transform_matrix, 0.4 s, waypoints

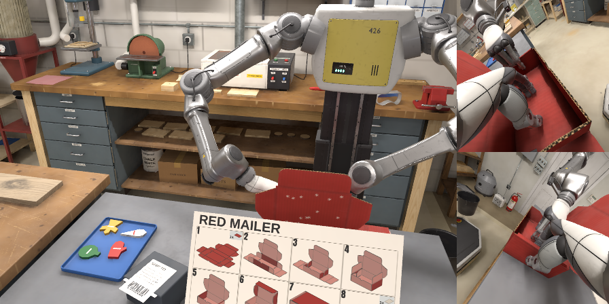R 499 -197 879, 0 18 -98, -5 98 18, 0, tips 17 40 133, 17 60 134, 7 49 67, -11 46 60. L 499 -63 859, 0 -1 -100, -9 100 -1, 52, tips 13 -17 134, 25 -86 135, 7 -84 135, -11 -86 131. Base. Camera 1480 -56 1568, -86 -26 -43, -28 96 -1
right matrix: -0.999 -0.050 -0.001 0.499 -0.049 0.982 0.183 -0.197 -0.008 0.183 -0.983 0.879; gripper: 0.000; thumb: 0.017 0.040 0.133; index: 0.017 0.060 0.134; middle: 0.007 0.049 0.067; ring: -0.011 0.046 0.060
left matrix: -0.996 -0.094 0.001 0.499 -0.094 0.996 -0.006 -0.063 -0.001 -0.006 -1.000 0.859; gripper: 0.052; thumb: 0.013 -0.017 0.134; index: 0.025 -0.086 0.135; middle: 0.007 -0.084 0.135; ring: -0.011 -0.086 0.131
base: 0.000 0.000 0.000

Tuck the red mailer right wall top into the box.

right matrix: -0.998 -0.057 -0.013 0.483 -0.058 0.981 0.183 -0.228 0.002 0.184 -0.983 0.874; thumb: 0.018 0.057 0.127; index: 0.021 0.044 0.127; middle: 0.007 0.047 0.069
left matrix: -0.995 -0.102 0.000 0.483 -0.102 0.995 -0.014 -0.094 0.001 -0.013 -1.000 0.856; index: 0.025 -0.086 0.136; middle: 0.006 -0.086 0.135; ring: -0.011 -0.087 0.131
